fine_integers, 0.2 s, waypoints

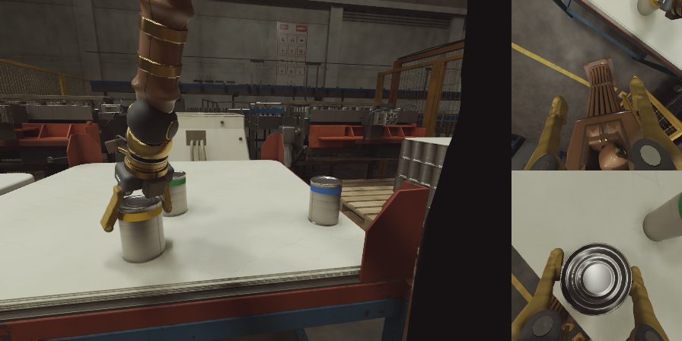R 594 -300 106, 46 -5 -89, -11 -99 0, 100. L 429 -46 376, 0 0 -100, 0 -100 0, 100. Camera 148 -76 309, 57 -79 -24, -81 -59 1
59409,-29968,10621,30180,-1574,7412,10000,42859,-4597,37595,-31376,0,11,10000

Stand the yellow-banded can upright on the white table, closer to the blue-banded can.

59671,-29903,10325,30255,-1532,7421,10000,42907,-4618,37674,-31386,-1,5,10000
